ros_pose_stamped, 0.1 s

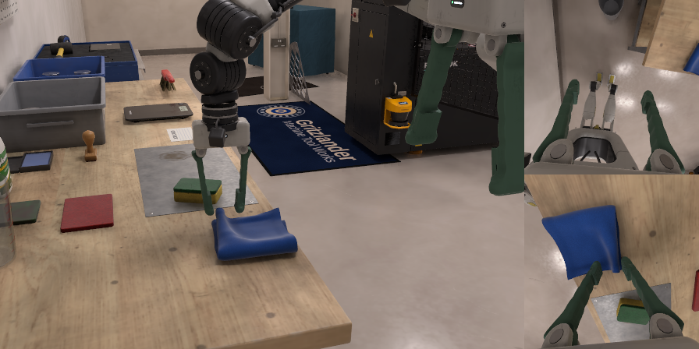R 570 -519 61, 0 5 -100, 100 -9 0, 40. L 433 -34 315, 0 0 -100, 0 -100 0, 124. Camera 744 380 490, -25 -89 -37, -96 27 -1
right_pose: {position: {x: 0.5702, y: -0.5186, z: 0.0612}, orientation: {x: -0.737, y: -0.675, z: -0.017, w: 0.019}}
right_gripper: {position: 0.0397}
left_pose: {position: {x: 0.4326, y: -0.0335, z: 0.3155}, orientation: {x: -1.000, y: 0.000, z: 0.000, w: 0.000}}
left_gripper: {position: 0.1240}

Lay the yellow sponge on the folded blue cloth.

right_pose: {position: {x: 0.5768, y: -0.5319, z: 0.0842}, orientation: {x: -0.722, y: -0.691, z: -0.019, w: 0.015}}
right_gripper: {position: 0.0567}
left_pose: {position: {x: 0.4325, y: -0.0333, z: 0.3156}, orientation: {x: -1.000, y: 0.000, z: 0.000, w: 0.000}}
